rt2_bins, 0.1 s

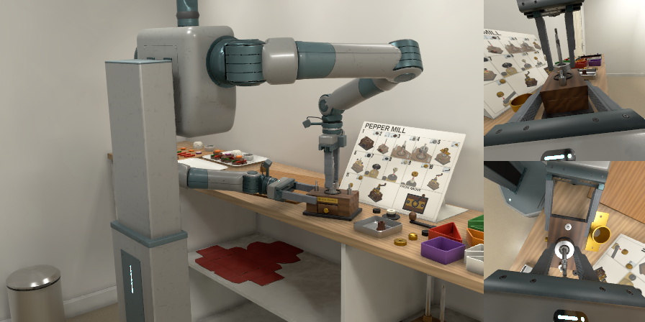R 510 -121 112, 0 0 -100, 91 41 0, 48. L 492 -79 58, 40 -91 -9, -92 -40 0, 100. Base. Camera -842 -1400 607, 59 78 -22, 79 -61 -3

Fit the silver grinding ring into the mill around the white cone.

0 128 127 126 128 128 128 187 128 128 128 128 128 128 76 128 128 128
